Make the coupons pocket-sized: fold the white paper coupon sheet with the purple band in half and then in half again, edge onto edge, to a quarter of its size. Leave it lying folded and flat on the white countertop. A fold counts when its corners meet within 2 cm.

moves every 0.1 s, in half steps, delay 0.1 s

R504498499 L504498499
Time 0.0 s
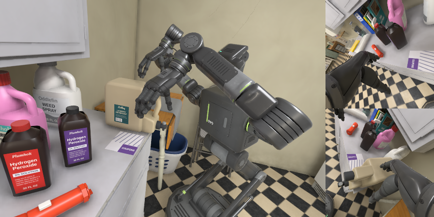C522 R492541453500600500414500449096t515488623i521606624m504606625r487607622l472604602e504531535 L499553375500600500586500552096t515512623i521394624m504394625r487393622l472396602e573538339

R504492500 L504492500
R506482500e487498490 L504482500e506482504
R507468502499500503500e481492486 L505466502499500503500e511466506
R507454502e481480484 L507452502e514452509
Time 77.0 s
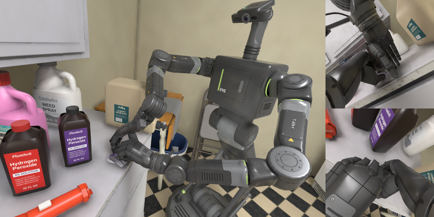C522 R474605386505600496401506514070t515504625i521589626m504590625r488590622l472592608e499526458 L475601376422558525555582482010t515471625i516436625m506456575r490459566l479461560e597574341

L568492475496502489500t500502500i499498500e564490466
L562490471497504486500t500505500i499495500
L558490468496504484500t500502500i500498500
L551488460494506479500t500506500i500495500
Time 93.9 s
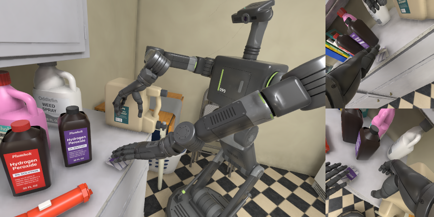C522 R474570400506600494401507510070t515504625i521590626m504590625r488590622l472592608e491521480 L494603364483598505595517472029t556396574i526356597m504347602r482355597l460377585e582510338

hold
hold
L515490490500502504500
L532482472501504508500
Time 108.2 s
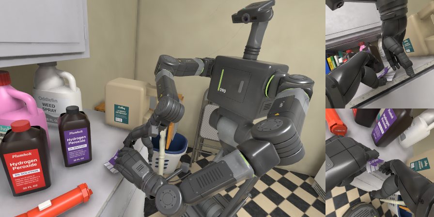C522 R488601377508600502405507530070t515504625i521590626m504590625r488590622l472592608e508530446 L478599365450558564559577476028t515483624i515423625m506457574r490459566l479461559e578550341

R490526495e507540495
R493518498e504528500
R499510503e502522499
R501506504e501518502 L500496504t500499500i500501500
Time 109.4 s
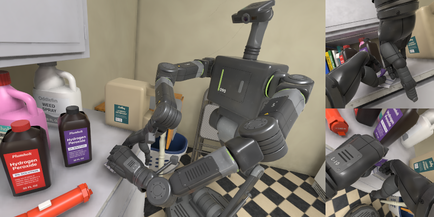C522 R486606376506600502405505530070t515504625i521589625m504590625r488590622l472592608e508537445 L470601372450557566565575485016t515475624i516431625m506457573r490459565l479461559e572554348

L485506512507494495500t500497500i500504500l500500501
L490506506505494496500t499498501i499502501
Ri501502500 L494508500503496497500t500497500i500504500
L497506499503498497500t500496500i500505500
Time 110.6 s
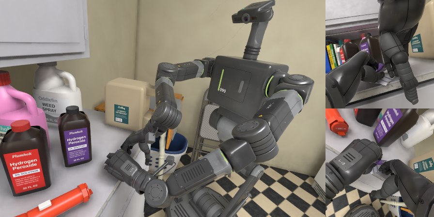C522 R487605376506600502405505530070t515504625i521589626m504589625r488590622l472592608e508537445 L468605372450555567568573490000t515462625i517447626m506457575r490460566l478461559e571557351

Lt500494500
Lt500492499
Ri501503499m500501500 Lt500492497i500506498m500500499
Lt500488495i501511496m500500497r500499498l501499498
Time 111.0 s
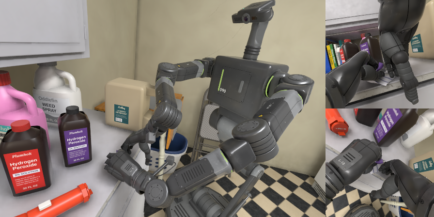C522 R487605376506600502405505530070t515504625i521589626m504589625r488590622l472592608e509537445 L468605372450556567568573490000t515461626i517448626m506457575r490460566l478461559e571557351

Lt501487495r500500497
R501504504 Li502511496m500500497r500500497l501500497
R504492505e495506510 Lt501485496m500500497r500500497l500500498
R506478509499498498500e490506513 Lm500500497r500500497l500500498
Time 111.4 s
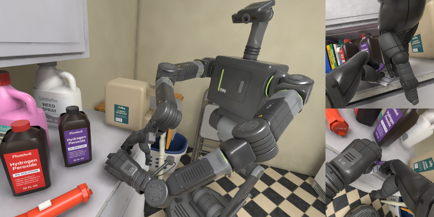C522 R487605376507600502405506530071t515504625i522591625m504590625r488590622l472592608e508538445 L468605372450555567568573490000t515463626i517450625m506456571r490460562l479460556e571557351

R508454514499494498500i500501500e481498523 Lt501484496m500500497r500500497l500500498
R508436516499488498500i499498500 Li502511496m500500497r500500497l501499498
R500424515500480500500 Lt500488496i501509497m500500497l500499498
R493424509500474500500 Lt500490497i501507498r500499499
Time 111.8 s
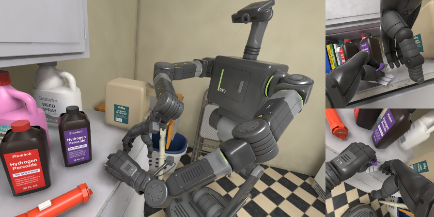C522 R488595378507600502403506523071t515504625i521590625m504590625r488590622l472592608e504535450 L468605372450556567568573490000t515462626i517449626m506456567r490460559l479460554e571557350

R493448505 Lr499498500
R497478503499492498500 Lm500500501r499499501l500500501
hold
Li501508497r500500501
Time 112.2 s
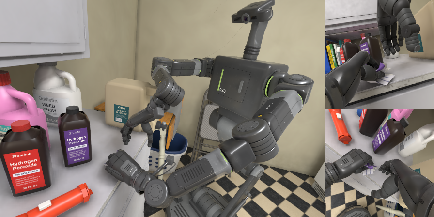C522 R487588379507600503401507514070t515504625i521590625m504590625r488590622l472592608e502531453 L468605372450556567568573490000t515462626i517448626m506456567r490459559l478459554e571557350

Lm500500501
R490508497498504501500 Lt500490497i501509497
R470524488494510502500 Lt501490497
R461536483493510503500
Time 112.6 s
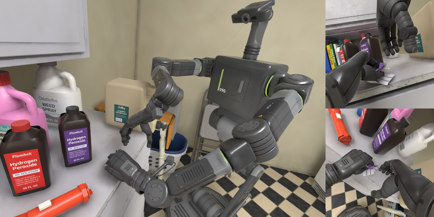C522 R484590378507600501402507517070t515504625i521590625m504590625r488590622l472592608e503533452 L468605372450556567568573490000t515461626i516448626m506456567r490459560l478459554e571557350

R469538486
R487532494498502501500 Lt501489497i502510497
R500522504e504526499 Lm500500499r500499499
R508516510e500524504 Ll501500499
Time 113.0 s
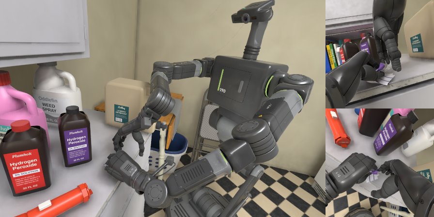C522 R480597375507600499402507519070t515504625i521590625m504590625r488590622l472592608e504537450 L468605372450556567568573490000t515461626i517448626m506456567r490459560l478459554e571557350

R510512513
R510514513
R508516514 Lt500488496i501510496
R506524515 Lm500500499r500500499
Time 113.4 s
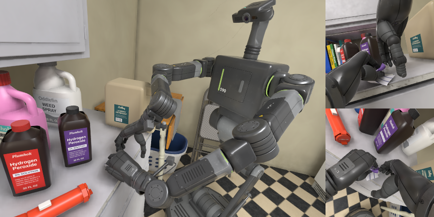C522 R482599376506600499402506519070t515504625i521590625m504590625r488590622l472592608e503539452 L469605372450555567568573491000t515461626i517448626m506456566r490458559l479459553e571557351

R504530516
R496498506500500500500 Lt501487496l500500499
R495498509 Li502510497m500499499
hold
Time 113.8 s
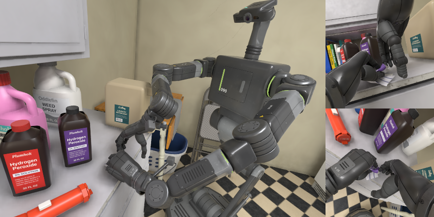C522 R482598376505600498402505519070t515504625i521590625m504590625r488590622l472592608e503539452 L468605372450555567568573490000t515462626i517449625m506456565r490458558l479459553e570557351

R500504506 L503498501
hold
R501498502500500500500 L501496502
Re502492495
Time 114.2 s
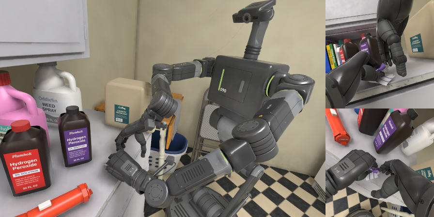C522 R482598377505600498402505519070t515504625i521590625m504590625r488590622l472592608e503539452 L469605373450556567568573490000t515461626i517448626m506455565r490458558l478459553e570557351

R501500504
Re501482497
L503496501
hold
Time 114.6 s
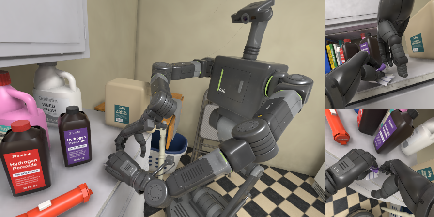C522 R482598377505600498402505519070t515504625i521590625m504590625r488590622l472592608e503537452 L468605372450556567568573490000t515462626i517448626m506455565r490458558l478459553e571557350

hold
hold
hold
R501498502e502480495 L501498504t500487496
Re505458490 Li501511496r500499499
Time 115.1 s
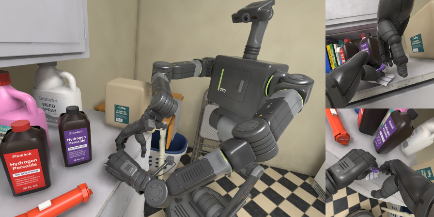C522 R482598377505600498402505519070t515504625i521590625m504590625r488590622l472592608e503535451 L468605372450556567568573490000t515461626i517448626m506455565r490458558l478459553e571557351

Re508440488 Ll500499499
Re513438484 Li501512496m500500499
Re518438480 Lt501486496
Re525440477
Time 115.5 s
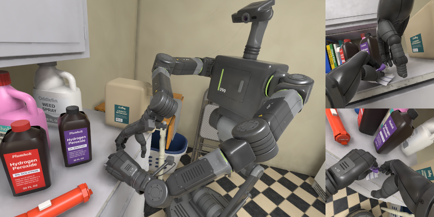C522 R482598377505600498402505519070t515504625i521590625m504590625r488590622l472592608e506524448 L468605372450555567568573490000t515462626i517448626m506455564r490457557l478458552e571557351

Re528444478 Li502512496r499500499
Re533448474 Lm500500499
Re535456473
Re538460472 Ll500500499
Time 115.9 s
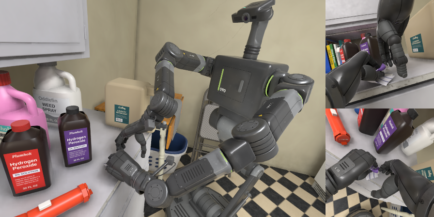C522 R482599377505600498402505519070t515504625i521590625m504590625r488590622l472592608e512513444 L468605372450556567568573490000t515461626i516448626m506455563r490457557l478458552e571557351

Re542464470
Re537472475
hold
hold
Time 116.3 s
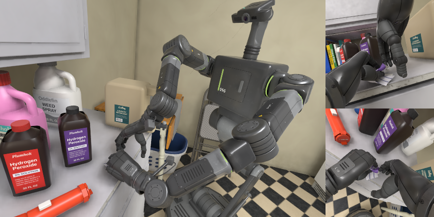C522 R482598376505600498402505519070t515504625i521590625m504590625r488590622l472592608e518507439 L468605372450555567568573490000t515461626i516448626m506455563r489457556l478458551e571557351

hold
R500504506501500497500
R501510508500500496500e487516505
R502514510e482518509
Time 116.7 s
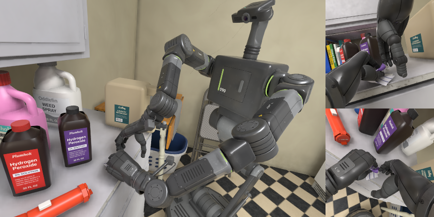C522 R482599377506600499402506519070t515504625i521590625m504590625r488590622l472592608e517508440 L468605372450556567568573490000t515461626i516448626m506455563r489457556l478458551e571557351

R504516511e483520507
R504516509e487518505
R505518507e488524503
R501512502e491520504
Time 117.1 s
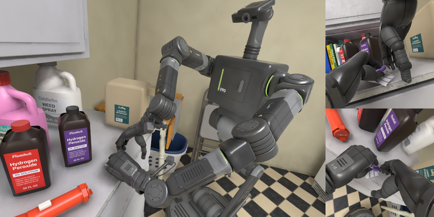C522 R482602378507600499402507519070t515504625i521590625m504590625r488590622l472592608e514511441 L468605372450556567568573490000t515461626i516448626m506455563r489457556l478458551e571557351

R501512502e492522501
R499506503e494516500
hold
hold
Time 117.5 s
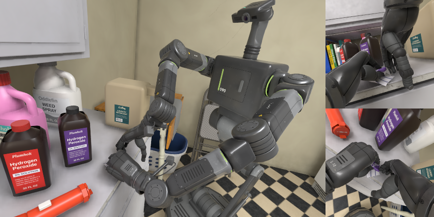C522 R482605378507600499402507519070t515504625i521590625m504590625r488590622l472592608e513514442 L468605372450556567568573490000t515461626i516448626m506455563r489457556l478458551e571557351

hold
R502482506e491500506
R503466507i500499501e485492517
R503448501e480496521
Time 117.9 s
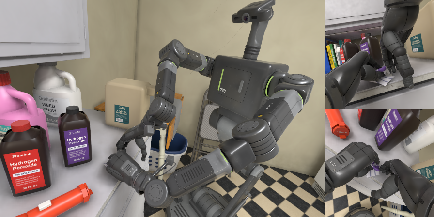C522 R482602378507600499402507519070t515504625i521590625m504590625r488590622l472592608e512513443 L468605372450555567568573490000t515461626i516448626m506455563r489457556l478458551e571557351

R506444489e486502514
R509456475i500500499e496518500
R514476469e507526484
R515502479e505532485
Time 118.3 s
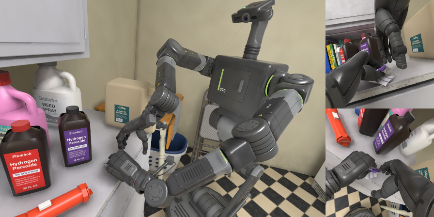C522 R484594374507600499402507519070t515504625i521589625m504590625r488590622l472592608e511514444 L468605372450556567568573490000t515461626i516448626m506455563r489457556l478458551e571557351

R514514492e500528494
R515522505e493526503
R514520507e493524503
R514520507e494524500
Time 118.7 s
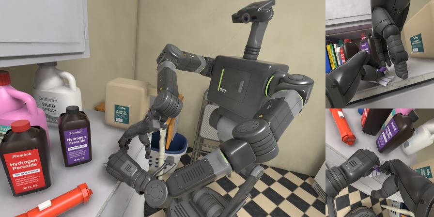C522 R487597373507600499402507519070t515504625i521589625m504590625r488590622l472592608e510519444 L468605372450555567568573490000t515461626i516448626m506455563r489457556l478458551e571557351

R511520506e497522499
R510518503i500500501e499524496
R505510502e495522504
R502494506e490518508
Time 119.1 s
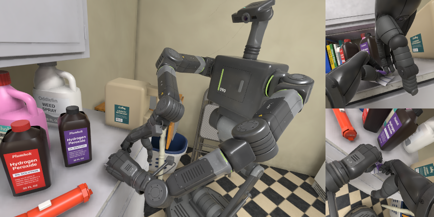C522 R488601373507600499402507519070t515504625i521590626m504590625r488590622l472592608e509523444 L468605372450555567568573490000t515461626i516448626m506455563r489457556l478458551e571557351

R498476512e485510512
R482472516e482506520
R469482521e479514523
R468508521e480534521
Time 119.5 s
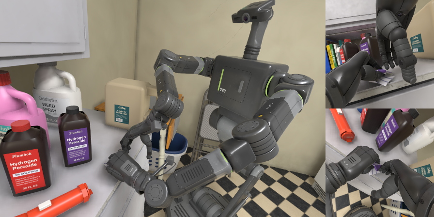C522 R485597376507600499402507519070t515504625i521589626m504590625r488590622l472592608e506525448 L468605372450555567568573490000t515461626i516448626m506455563r489457556l478458551e571557350

R475530518
R486538514e492542507
R497532508e497540503
R501524504
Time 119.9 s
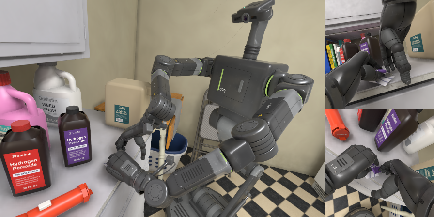C522 R482604378507600499402507519070t515504625i521589626m504590625r488590622l472592608e504532451 L468605372450556567568573490000t515461626i516448626m506455563r489457556l478458551e571557351

R501516504
R501510502
R503508503
Ri500501499
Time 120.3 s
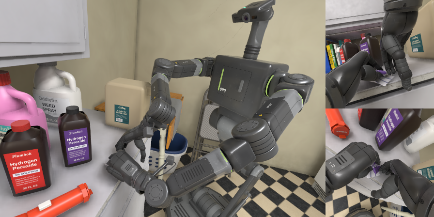C522 R482605378506600498402506519070t515504625i521589626m504590625r488590622l472592608e504534451 L468605372450556567568573490000t515461626i516448626m506455563r489457556l478458551e571557351

hold
hold
L501494504493500505500t501487496i502511496l500500501
Ri501501500 L500492504488500509500t501493497i501505498m500501505r500500503l500500503
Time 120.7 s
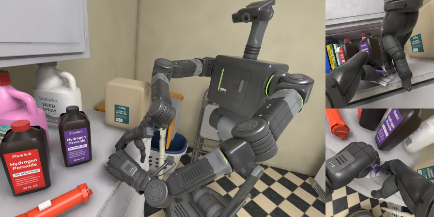C522 R482605378506600499402506519070t515504625i521589625m504589625r488590622l472592608e504534451 L468605373450556566567573489000t515461626i516448626m506455563r489457556l478458551e571557351

Rm500500501 Lt500499498i500498499m500502508r501501504l501502506
L501496502493500505500t500502499i499496500m500500506r501502508l501502507
L499496496488498513500i499496500m500499508r500502507l501501503
Ri500501501 L497496493479498523500m500500506l500500502
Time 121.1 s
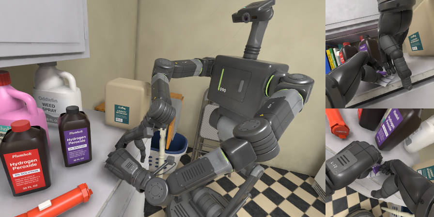C522 R481605378505600499402506519070t515504625i522589625m504589625r488590622l472592608e504534451 L468604372446557562563576485000t515463625i516444626m506456571r490460564l478460558e571556350

L494498490472498528500i500499500m500500503l500500501
L494498490472500528500r500500501
R503506503 L491496488475500525500
Ri499500500 L493496488481500518500t500502500i500498500l501500501
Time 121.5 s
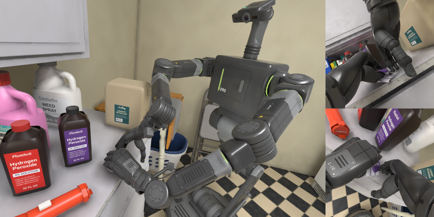C522 R482605378505600499402506519070t515504625i522590626m504589625r488590622l472592608e504534451 L466604369435556551548583471000t515463625i516443626m506456574r490460566l478460559e570559352

L499496492t500504500i499497500
L507494495494500502500i500498500l501501501
L522490489497500497500t499507499i499495500
L534488482496500495500t500505500i500498500
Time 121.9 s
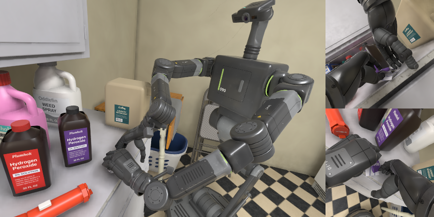C522 R481605378505600498402506519070t515504625i521590626m504589625r488590622l472592608e504534451 L467603367433556548545583466004t515467624i516440626m506456574r490460566l479461560e572558350

L544488476t499510499i499493500
L551488476498500494500t500507500i500497500
Ri500500499 L554486479502500488500t499512500i500492500
L555488481506500483500t498509501i500497500
